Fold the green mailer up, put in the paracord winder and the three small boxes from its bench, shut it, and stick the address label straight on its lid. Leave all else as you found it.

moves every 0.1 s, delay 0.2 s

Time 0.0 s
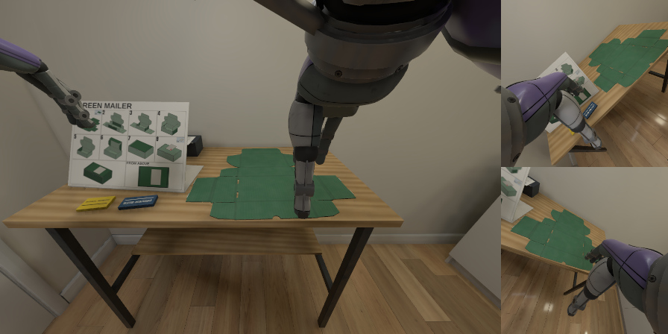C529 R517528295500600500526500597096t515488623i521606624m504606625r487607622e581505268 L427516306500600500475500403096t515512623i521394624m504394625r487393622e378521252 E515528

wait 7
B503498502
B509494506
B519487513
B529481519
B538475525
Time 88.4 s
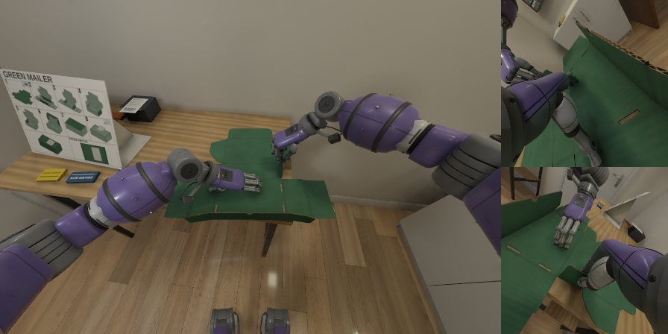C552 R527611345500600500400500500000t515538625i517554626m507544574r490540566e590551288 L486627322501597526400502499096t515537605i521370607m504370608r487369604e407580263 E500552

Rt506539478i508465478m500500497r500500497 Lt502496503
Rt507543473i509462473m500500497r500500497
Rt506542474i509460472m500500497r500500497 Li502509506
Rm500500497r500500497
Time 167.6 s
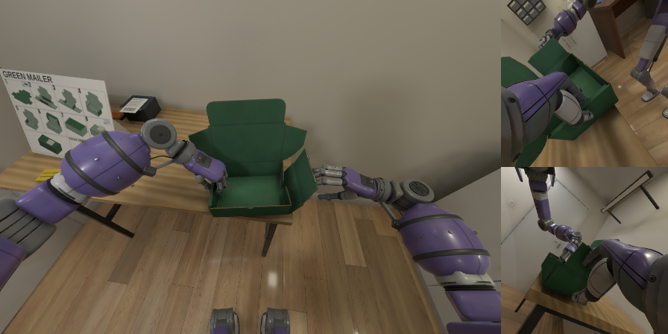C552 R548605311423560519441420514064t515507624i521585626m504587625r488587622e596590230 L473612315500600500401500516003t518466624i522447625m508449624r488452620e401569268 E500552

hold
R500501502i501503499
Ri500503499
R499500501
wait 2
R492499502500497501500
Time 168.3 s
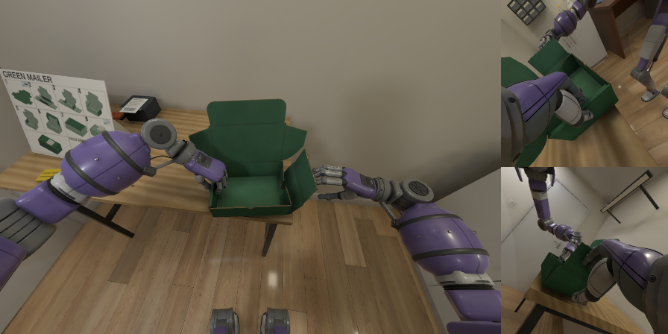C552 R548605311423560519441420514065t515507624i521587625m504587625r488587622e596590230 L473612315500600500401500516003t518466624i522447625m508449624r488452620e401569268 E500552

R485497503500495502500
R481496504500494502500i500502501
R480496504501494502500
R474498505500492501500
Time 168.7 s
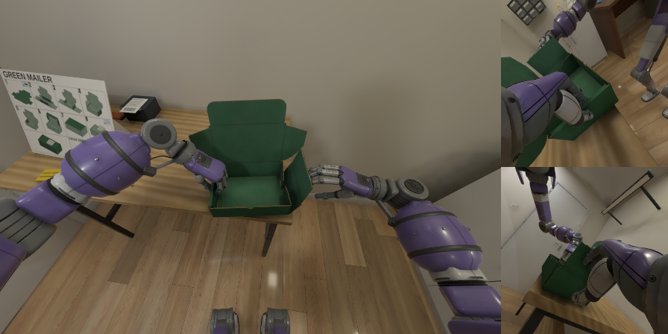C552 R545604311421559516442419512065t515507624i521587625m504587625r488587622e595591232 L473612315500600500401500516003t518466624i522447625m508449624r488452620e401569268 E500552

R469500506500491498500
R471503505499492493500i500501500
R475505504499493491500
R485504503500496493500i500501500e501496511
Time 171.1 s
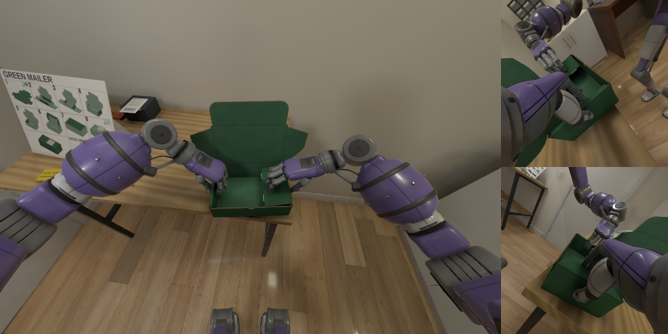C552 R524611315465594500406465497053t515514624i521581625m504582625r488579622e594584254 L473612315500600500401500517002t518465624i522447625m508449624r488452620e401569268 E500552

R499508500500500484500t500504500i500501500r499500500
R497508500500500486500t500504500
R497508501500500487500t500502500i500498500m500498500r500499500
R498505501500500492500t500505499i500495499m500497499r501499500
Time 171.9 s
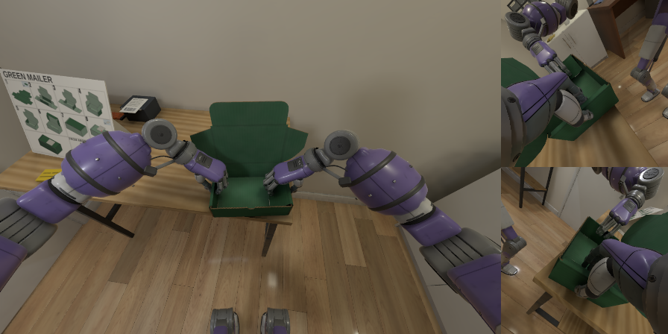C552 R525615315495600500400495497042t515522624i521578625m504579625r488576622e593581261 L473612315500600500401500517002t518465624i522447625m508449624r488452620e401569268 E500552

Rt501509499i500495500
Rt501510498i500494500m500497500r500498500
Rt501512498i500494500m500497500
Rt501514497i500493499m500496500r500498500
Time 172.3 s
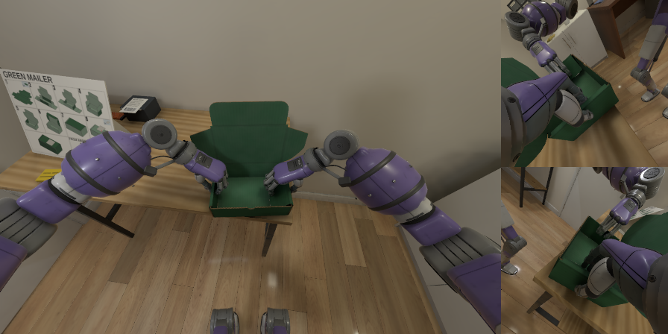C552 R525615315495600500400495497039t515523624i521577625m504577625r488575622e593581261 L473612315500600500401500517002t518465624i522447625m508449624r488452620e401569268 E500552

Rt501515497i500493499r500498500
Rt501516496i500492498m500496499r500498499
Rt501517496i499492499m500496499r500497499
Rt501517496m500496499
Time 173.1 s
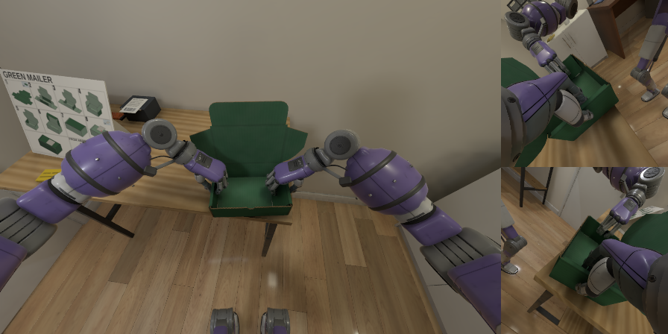C552 R525616315496600500400496497029t515526624i520570625m504571625r488570621e593581261 L473612315500600500401500516002t518465624i522447625m508449624r488452620e401569268 E500552

R501501500500500499500t501520494i500493499m500496499r500499500
R506503501500500496500t502526491i500490497m500494498r500498500
R506503501500500495500t502526491i500488497m500493498
Rt502521493i500488497m500494499r500498500
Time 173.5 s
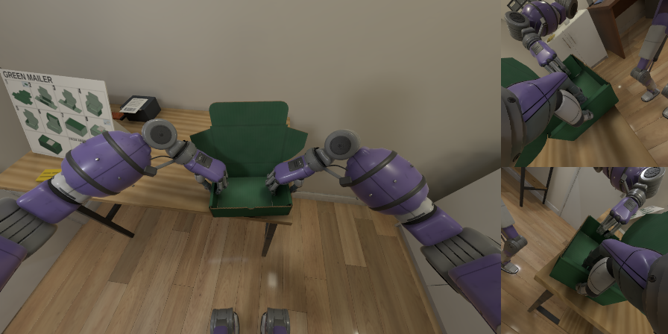C552 R526616315497600500400497498026t515529623i521570625m504571624r488570621e594581261 L473612315500600500401500516002t518465624i522447625m508449624r488452620e401569268 E500552

Ri499488497m500494499r500498500
Rt502519493i499487497m500493499r500498500
Rt502522491i499486496m500493498r500497500
Rt503524490i500486496m500493498
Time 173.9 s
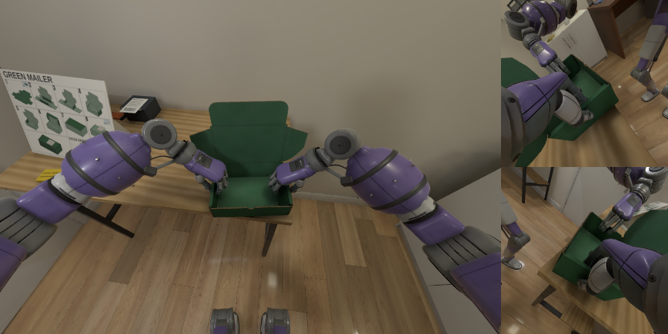C552 R528616315500600501400500498016t515535622i521566624m504567624r488567621e594580261 L473612315500600500401500516002t518465624i522447625m508449624r488452620e401569268 E500552

Rt503525490i500486496m500493498r500497499
Rt503526489i499485496m500493498r500497499
Rt503528488i499485495m500493498
Rt503529487i499484495m501492498r500498500
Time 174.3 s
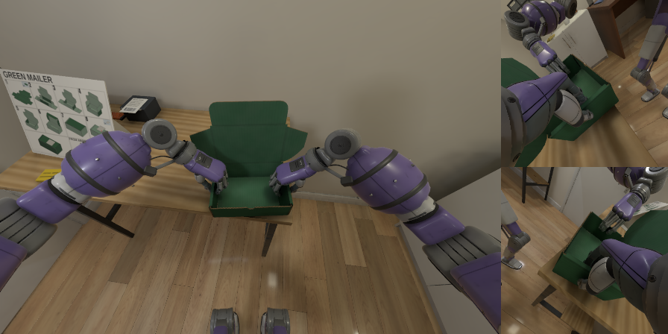C552 R528616315500600501400500498013t515536622i521563624m504564624r488565621e594580261 L473612315500600500401500516002t518465624i522447625m508449624r488452620e401569268 E500552

Rt504529486i500485494r500498500
Rt504530485i500486495m500494498r500498500
Rt504530485i499486495m500494498r500497500
R497500500499499505500t504531484
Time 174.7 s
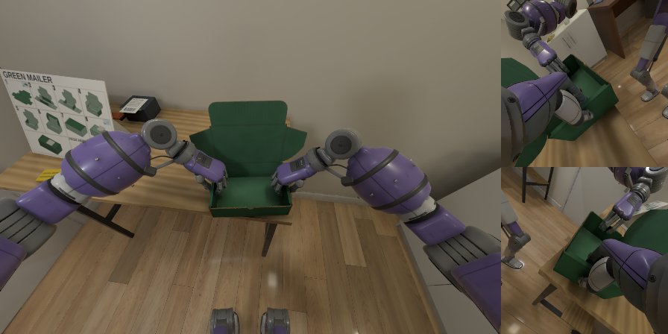C552 R528616316501600501400501498004t515540622i521558623m505559623r488562620e594580261 L472612315500600500401500516002t518465624i522447625m508449624r488452620e401569268 E500552

R499500500499499511500t504532482i499485493m500494497r500497500
R501501500500500516500t505533482i500484493r500497499
R502501500500500518500t505533481m500493496r500496499
R502501500500500514500t505533481i500482492m501492496
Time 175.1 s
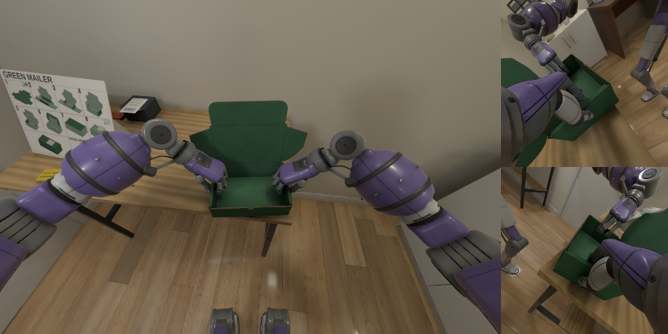C552 R528616315491600500400491497003t515540622i520558624m504559623r488560621e595581260 L473612315500600500401500516002t518465624i522447625m508449624r488452620e401569268 E500552

Rm501491496r501495498
Rt505531482r501493498
hold
hold
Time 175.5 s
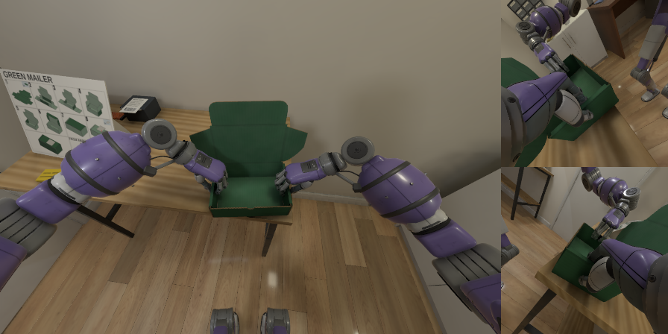C552 R529616315476597500403476497003t516542622i523559624m505560624r488561621e596582255 L473612315500600500401500516002t518465624i522447625m508449624r488452620e401569268 E500552

R498500500500500496500
R497501500500500492500
R497501500500500490500t504531483m500490495r500493497
R497501500500500490500
R497502500500500490500
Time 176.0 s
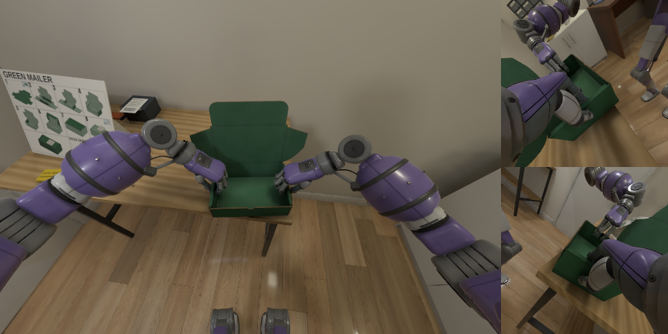C552 R529617315484599500401484497003t516542622i523559624m505560624r488561621e596582256 L473612315500600500401500517002t518465624i522447625m508449624r488452620e401569268 E500552

R497503500500500490500
R497504500500501490500
R497504500500501490500
R498504500499500493500
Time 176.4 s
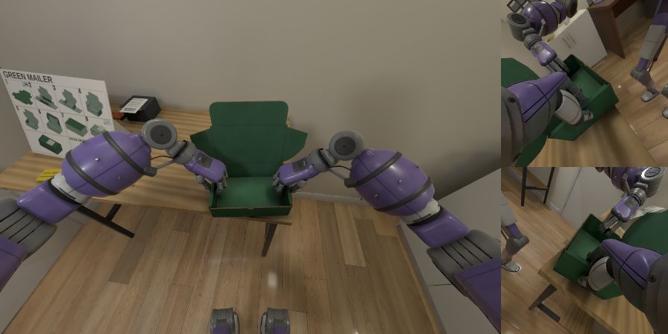C552 R529616315498600501400498497003t516541622i523559624m505559623r487559621e595580260 L473612315500600500401500517002t518465624i522447625m508449624r488452620e401569268 E500552

hold
R499504500
hold
Rt503530484i497485493m500493496
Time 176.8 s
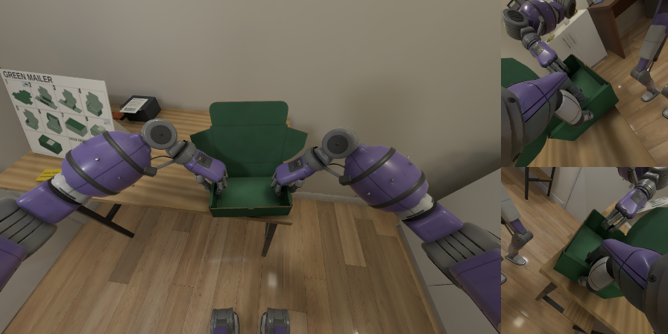C552 R528616316505600501400505497003t516540622i523558624m505559623r487559620e594580263 L473612315500600500401500517002t518465624i522447625m508449624r488452620e401569268 E500552

R499506500500500501500t502523489i497489495m500495497r501497499
R500507500500500502500t501519492i498492497m500496498
R500509501499501503500t501516494i500494498m500497499r501498499
R500510501499501503500t501514495i500495499m500497499
R500511501499500503500t501513495i500496499m500498499r500499500
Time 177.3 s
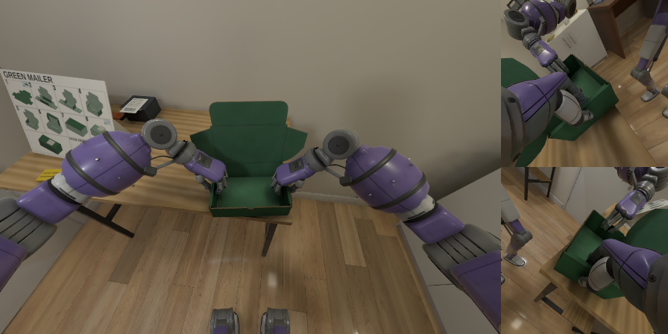C552 R528617315503600501400503497004t515540623i520558623m505559622r488559620e594580262 L473612316500600500401500516002t518465624i522447625m508449624r488452620e401569268 E500552

R500510500500500503500t501512496i500497499m500499500
R500510500500500503500t501511496i500497499
R500509500499500502500r500498499
R500507500499500502500t501510497i500497500
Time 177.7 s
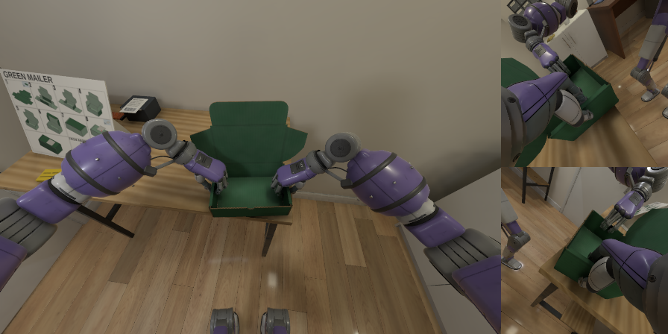C552 R528619315499600501400499497005t515539623i521559624m505559623r488559621e594581260 L473612315500600500401500516002t518465624i522447625m508449624r488452620e401569268 E500552

hold
Ri500497499r500499499
Rt502511497i500496499m500497499
Rt501508498i500497499r500499500
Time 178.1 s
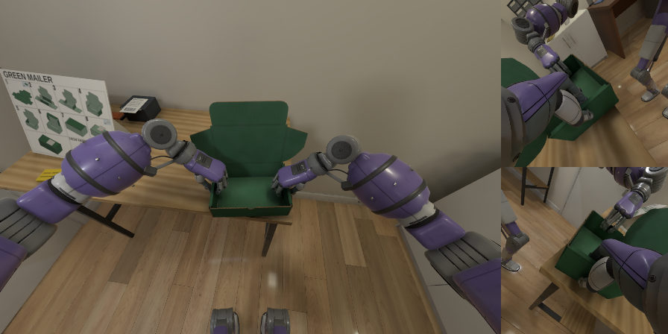C552 R528620315496600501400496497005t515539623i521559625m505560623r488560620e595581259 L473612315500600500401500516002t518465624i522447625m508449624r488452620e401569268 E500552

R498502500t500503499i500499500m500499500r500499500
R498500500t500499500i500501500m500501500r500500501
Ri500502500m500502500r500501500
Rt500499499i500503500m500503500r500502500
Rt500499499i500503500m500503500r500503500
Rt500493500i500506501m500506501r500506500
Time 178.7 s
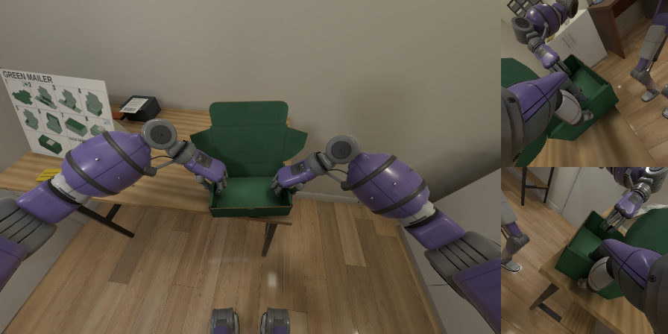C552 R528620315496600500400496497009t514536624i521561625m504561623r488560620e595581259 L473612315500600500401500517002t518465624i522447625m508449624r488452620e401569268 E500552

Rt501488501i500507501m500507502r500507501
Rr500506501
Ri500503500r500504501
R500496501
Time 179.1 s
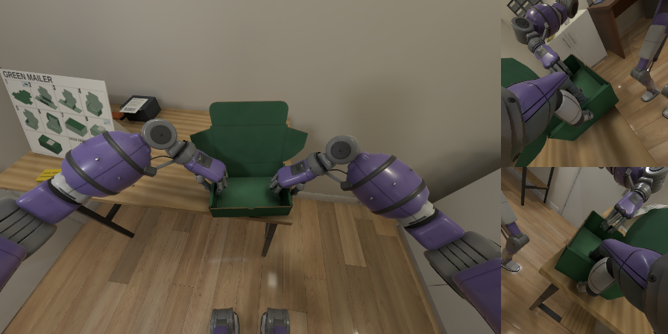C552 R528620315496600500400496497025t515528624i521568625m504568624r488567621e595581259 L473612315500600500401500517002t518465624i522447625m508449624r488452620e401569268 E500552

R500488501500500501500
R501480501500500502500
R501477501500500502500
R501477501500500502500
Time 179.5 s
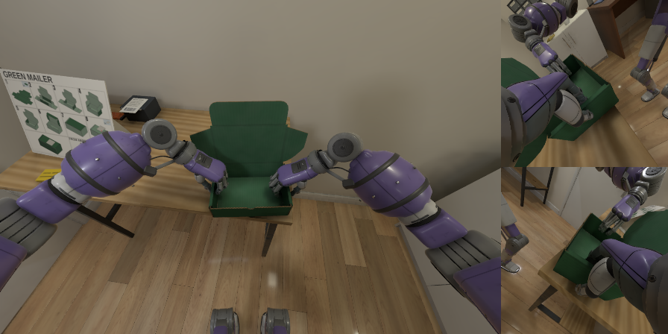C552 R528617315495600500400495497030t515524624i521569625m504569625r488570622e595581260 L473612315500600500401500517002t518465624i522447625m508449624r488452620e401569268 E500552

R501480501500500502500
R502483500499500503500
R502485501499500503500
R505487502500500503500
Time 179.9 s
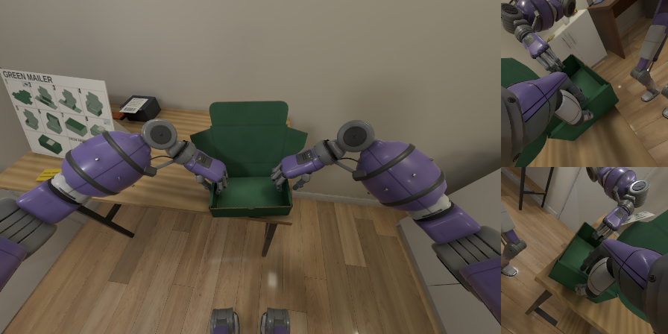C552 R528607315492600501400492497030t515524624i521569625m504569625r488570622e597578261 L473612315500600500401500517002t518465624i522447625m508449624r488452620e401569268 E500552

R513493504500500503500
R517500504499500504500
R511504503
R504506501
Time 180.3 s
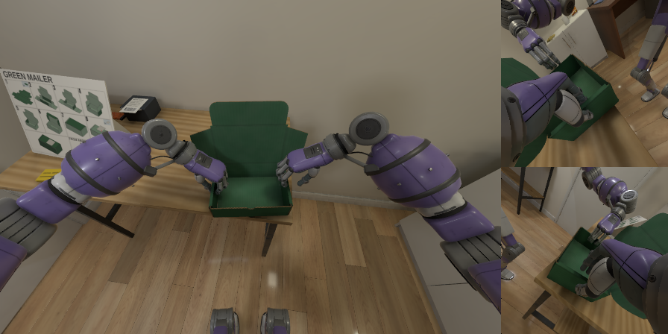C552 R532603316488599500401488497031t515524624i521570625m504569625r488570622e599577261 L473612315500600500401500517002t518465624i522447625m508449624r488452620e401569268 E500552

R500507500
R500507500
R500508501
R500509501500500499500
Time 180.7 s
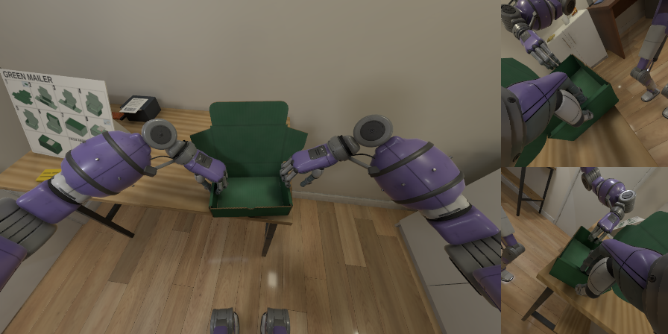C552 R534605316486599500401486497030t515524624i521569625m504569625r488570622e600577259 L473612315500600500401500517002t518465624i522447625m508449624r488452620e401569268 E500552

hold
Ri500501501
hold
Ri499501501
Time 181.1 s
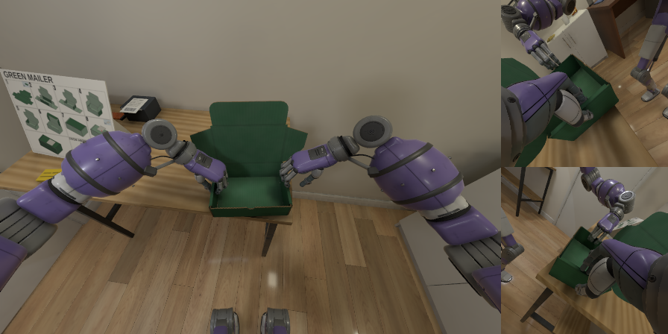C552 R533605316485599500401485497031t515524624i521569625m504569625r488570622e600577259 L473612316500600500401500516002t518465624i522447625m508449624r488452620e401569268 E500552

R502506500 L500508499
R505499500 L500506499
R507492499 L499503499
R507485499 L499501499
R510484495500501499500 L497500500
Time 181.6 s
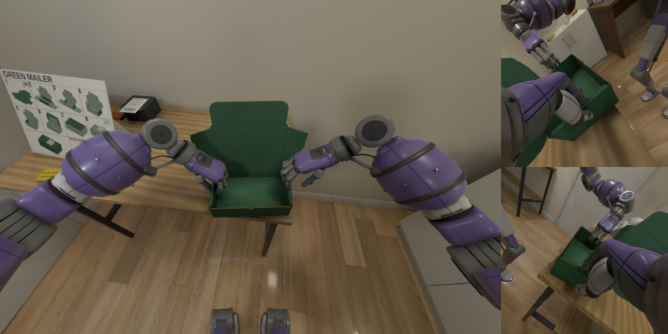C552 R535604316486599499401486497031t515524624i520571626m504569625r488570622e600577258 L473612315500600500401500517003t518465624i522447625m508449624r488452620e401569268 E500552

R519490487500505499500 L490500502
R527496479500509499500 L484500505
R530498475500511499500 L481500506
R530498475499511499500e530474460 L481500507
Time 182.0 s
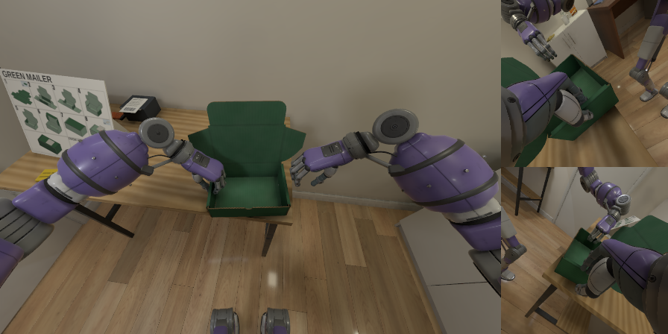C552 R541599312487599501401487502031t515524624i520571626m504569625r488570622e605573255 L470612315500600500401500517003t518465624i522447625m508449624r488452620e400568267 E500552

R530498476499510499500 L481500507
R530498475499510499500 L481500507
R528498476500510499500e518469459 L482500506
R527498476500509499500e507487458 L482500506
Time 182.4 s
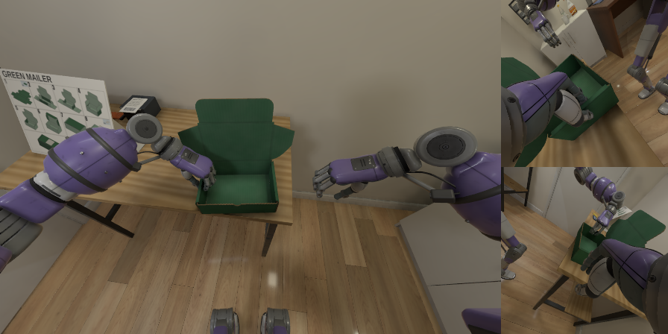C552 R554598302489599502402488517031t515524624i520570626m504569625r488570622e617563238 L462612318500600500401500517003t518465624i522447625m508449624r488452620e398566266 E500552

R527499476499509499500 L482501506
R530499475499510498500 L481501506
R531499475499511498500 L482501506
R531500475498511498500 L482500506
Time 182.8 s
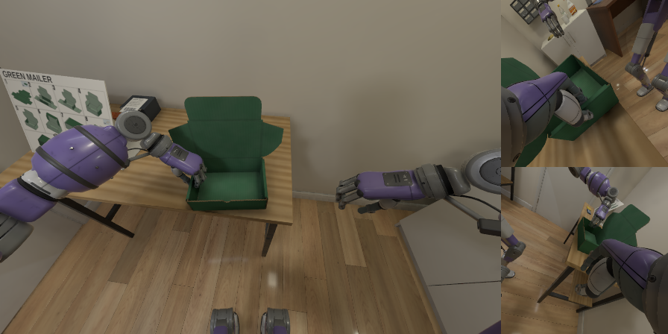C552 R565597292490599504405489531031t515524624i520570626m504569625r488570622e621556221 L455612321500600500401500517003t519465624i522447625m508449624r488452620e396565265 E500552

R531503476498513498500 L482500506
R530506476497514498500 L482500506
R530509475497515498500 L482500506
R528509475498514498500 L483501506
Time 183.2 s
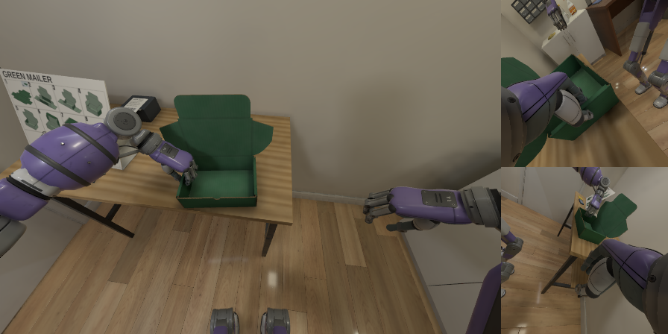C552 R578597283493600505412492547031t515524624i520570626m504569625r488570622e615563203 L447612323500600500401500517003t519465624i522447625m508449624r488452620e395564264 E500552

R528508475498514498500 L483501506
R528508475497515498500e481498470 L483500506
R528508476497515498500 L482500506
R528507477498514497500 L482500506
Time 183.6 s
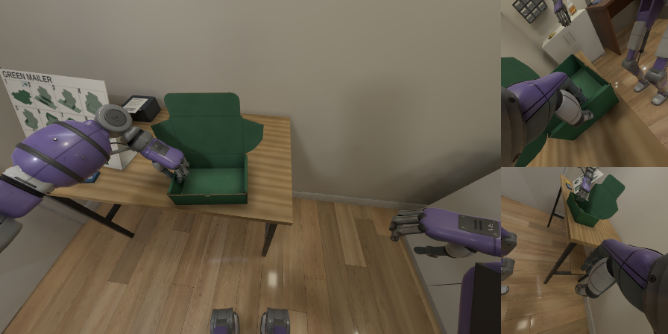C552 R590600272496600503423495564031t515524624i520570626m504569625r488570622e606567188 L440612326500600500401500517003t519465624i522447625m508449624r488452620e394563265 E500552

R529507476498514497500 L482500506
R526508476498514498500 L483500506
R520510474499515499500 L485501506
R514512472500515499500 L487501505
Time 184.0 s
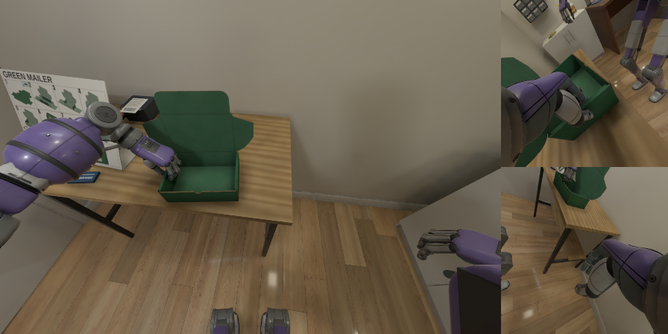C552 R602603262500600501438499579031t515524624i520570626m504569625r488570622e598566178 L433612328500600500401500517003t519465624i522447625m508449624r488452620e394561265 E500552

R510512470500515500500 L488501504
R509512470499515500500 L487501504
R509513470499515500500 L487500504
R508513471500515500500 L488500504
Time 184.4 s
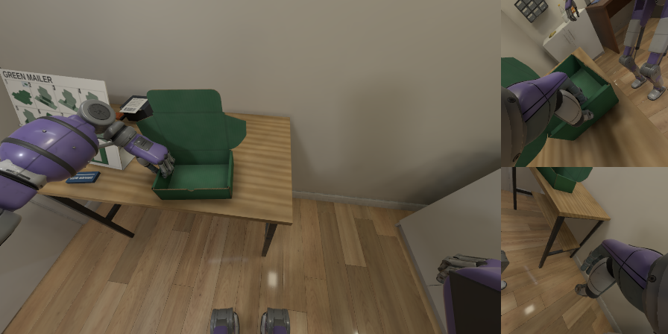C552 R608607251500600501457500590031t515524624i520570626m504569625r488570622e586567169 L427612330500600500401500517003t519465624i522447625m508449624r488452620e394561266 E500552

R508512470500515500500 L488501505
R508512472500514499500 L489501504
R505508483500508499500 L493501502
R502503494500503500500
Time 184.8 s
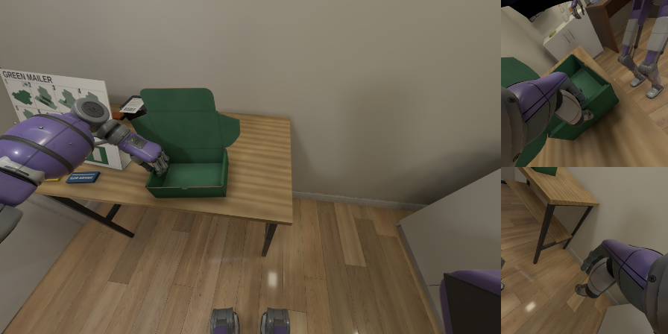C552 R611613238500600500477500597031t515524624i520570626m504569625r488570622e573567162 L422612332500600500401500517003t519465624i522447625m508449624r488452620e395560268 E500552

R500500500
hold
hold
Lt501460479i497522489
Lt500480493i498511496m498506497r500502499
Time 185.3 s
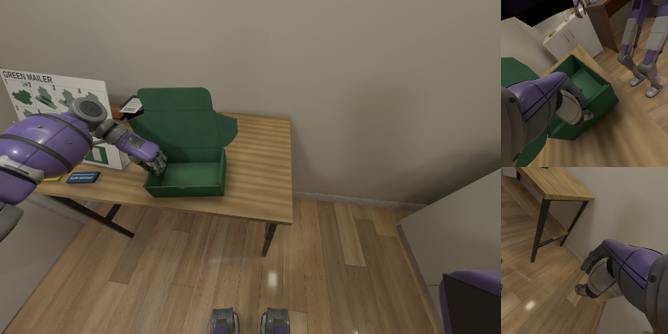C552 R612614235500600500482500598031t515524624i520570626m504569625r488570622e568567160 L421612332500600500401500517003t519465624i522447625m508449624r488452620e395560268 E500552

Lt500501500i500500499m500500501r500499500
Li500499500m500499500
Lt500501500i501498500m501498500r500498500
Lt500501499i500498500m501498499r500497500
L500500500t499502500i500496500m501495500r500495500
Lt497507500i500489500m500490500r500489500
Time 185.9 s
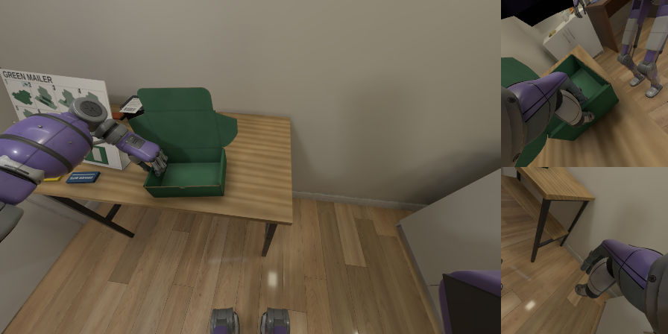C552 R612614235500600500482500598031t515524624i520570626m504569625r488570622e568567160 L421612332500600500401500517007t519468624i522445625m508447625r488451620e395560268 E500552

Lt497511500i500484500m499487500r500484501
Lt497514500i500483500m497486500r500482501
Lt498509500i499489500m498488500r500487501
Lm497491500r500490500
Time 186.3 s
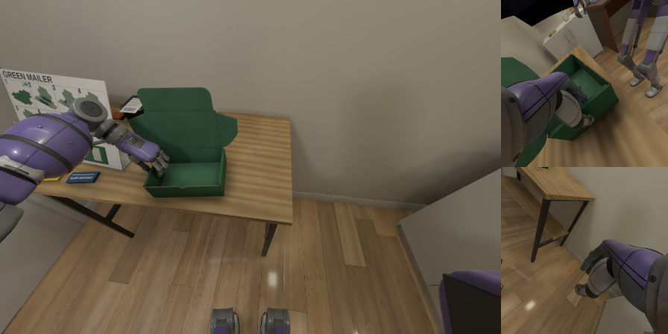C552 R612614235500600500482500598031t515524624i520570626m504569625r488570622e568567160 L421612332500600500401500517024t517475624i522434625m509436625r488439621e395560268 E500552

Lr500494500
Lm498498500
hold
hold
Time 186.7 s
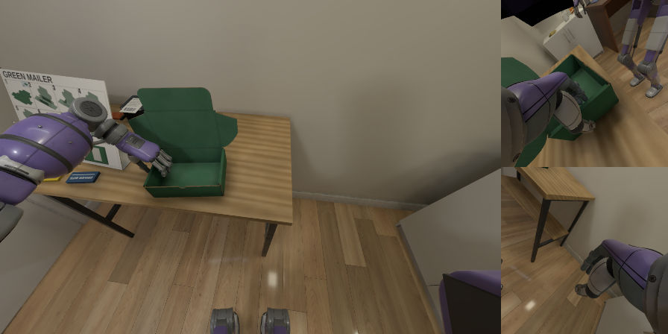C552 R612614235500600500482500598031t515524624i520570626m504569625r488570622e568567160 L421612332500600500401500517045t515484624i521423625m505424625r488424621e395560268 E500552

L500491501t500503500i500496500m500496500r500496500e496493501
L500481501t500509500i500491500m500491500r500491500
L500475500t500512500i500488500m500488500r500488500
L500476500500499500500i500491500
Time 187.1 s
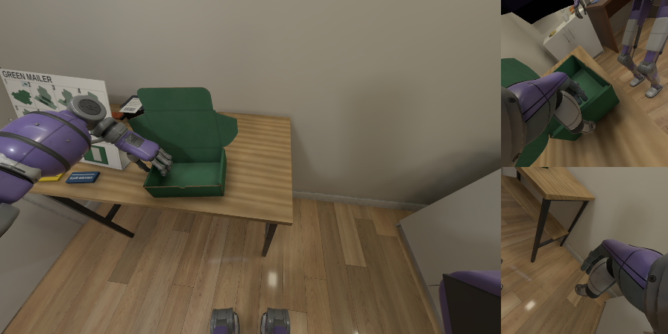C552 R612614235500600500482500598031t515524624i520570626m504569625r488570622e568567160 L421610332500600500401500517049t515485624i521421625m504421625r488420621e395558268 E500552

L499481499500493500500
L497487497500485500500
L495489496500481500500
L495490496500481499500
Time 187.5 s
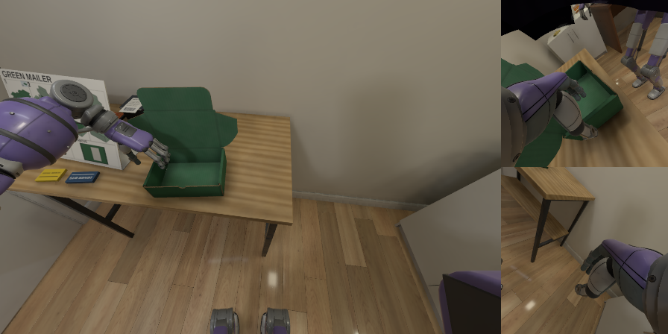C552 R612614235500600500482500598031t515524624i520570626m504569625r488570622e568567160 L420601332500600500401500510070t515496624i521410625m504411625r488410621e392555267 E500552

L496490496500481499500
L496490496500481500500
L496489496500482500500
L496490497500483499500
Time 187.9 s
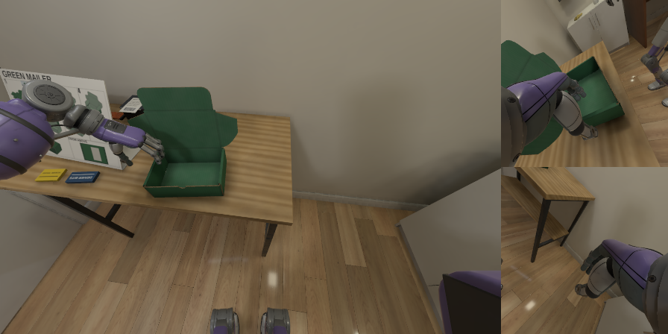C552 R612614235500600500482500598031t515524624i520570626m504569625r488570622e568567160 L419597330500600500402500482071t515496624i521410625m504410625r488410621e386553259 E500552

L497494498500489499500
hold
hold
hold
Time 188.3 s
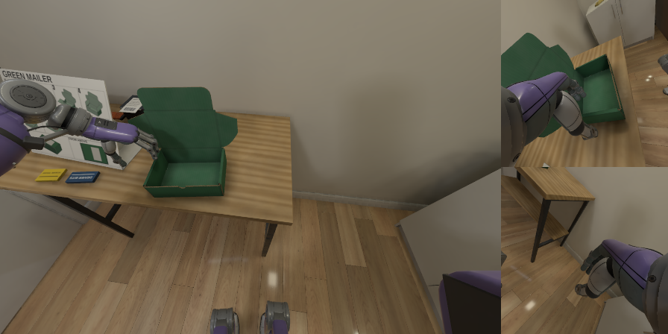C552 R612614235500600500482500598031t515524624i520570626m504569625r488570622e568567160 L417593329500600500407500463071t515496624i521410625m504410625r488410621e382549252 E500552

B500501500
B501505500
L500500500 B502510500
B504516500
B505521500
